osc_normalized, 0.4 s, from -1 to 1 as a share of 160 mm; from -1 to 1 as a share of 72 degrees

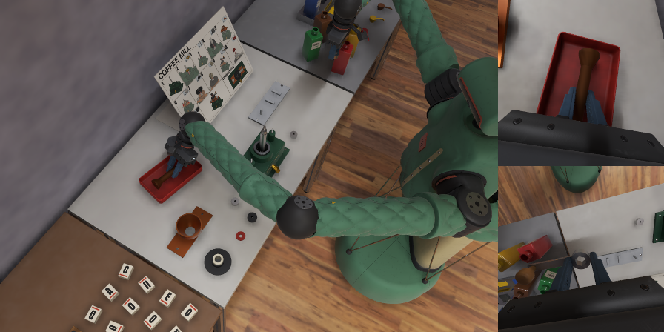R 509 -303 241, 0 0 -100, 38 93 0, 34. L 1015 165 24, 31 43 -85, 81 -58 0, 21. Camera 691 897 1384, 4 -51 -86, -99 -15 4

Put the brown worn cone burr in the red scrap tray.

[0.000, 0.000, 0.000, 0.000, 0.000, 0.000, 0.99, -0.001, 0.002, -0.016, 0.000, 0.000, 0.000, 0.99]
